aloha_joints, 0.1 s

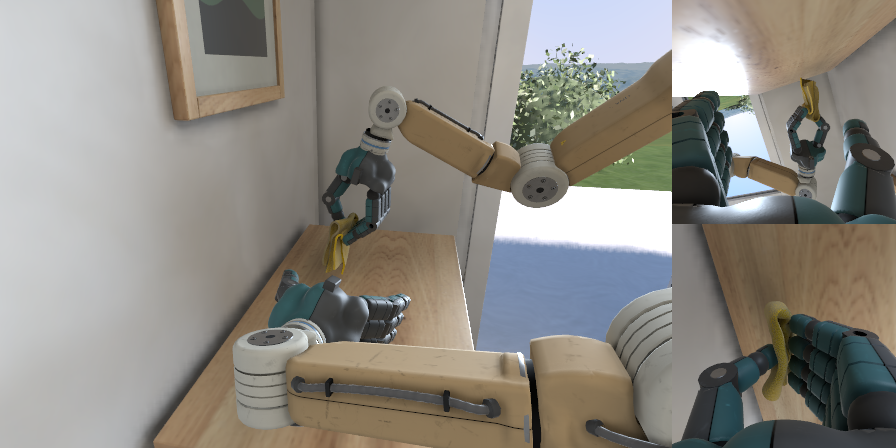R joints 35 22 84 19 -103 -163, 644 -326 1093, 28 -4 -96, -95 16 -28, 9, tips 0 -18 178, 43 17 183, 14 17 183, -14 17 183, -43 17 183. L joints 45 5 37 81 -83 155, 612 -53 1067, -5 -95 -31, 95 -14 28, 156, tips 0 94 181, 43 -90 184, 14 -90 184, -14 -90 184, -43 -90 184. Torso joints 724. Camera 506 472 1423, 19 -91 -38, -98 -20 0
[0.785, 0.089, 0.653, 1.420, -1.449, 2.700, 1.00, 0.000, 0.094, 0.181, 0.043, -0.090, 0.184, 0.014, -0.090, 0.184, -0.014, -0.090, 0.184, -0.043, -0.090, 0.184, 0.618, 0.380, 1.473, 0.327, -1.790, -2.848, 0.06, 0.000, -0.018, 0.178, 0.043, 0.017, 0.183, 0.014, 0.017, 0.183, -0.014, 0.017, 0.183, -0.043, 0.017, 0.183, 0.724]

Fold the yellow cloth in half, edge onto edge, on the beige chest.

[0.771, 0.088, 0.678, 1.429, -1.441, 2.703, 0.88, 0.000, 0.083, 0.180, 0.043, -0.080, 0.183, 0.014, -0.080, 0.183, -0.014, -0.080, 0.183, -0.043, -0.080, 0.183, 0.613, 0.374, 1.498, 0.331, -1.794, -2.850, 0.03, 0.000, -0.015, 0.177, 0.043, 0.016, 0.182, 0.014, 0.016, 0.182, -0.014, 0.016, 0.182, -0.043, 0.016, 0.182, 0.724]
